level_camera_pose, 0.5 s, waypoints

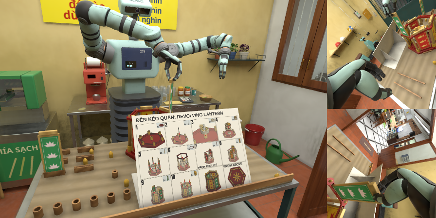R 43 141 800, -4 91 -41, 98 -3 -17, 7, tips 12 28 104, 17 47 105, 3 47 106. L 312 161 1030, 0 100 0, 12 0 99, 29, tips 12 -19 104, 17 -60 106, 3 -60 105. Base. Camera 510, 1 33 94, 100 -3 0
R511535450496591459598497483007t500500500i500500500m500500500 L578540507500600500512500599029t500500500i500500500m500500500 B500500500

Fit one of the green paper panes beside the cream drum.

R511539450496591459598497483000t500512496i500492497m500495498 L578540508500600500512500599029m500501500
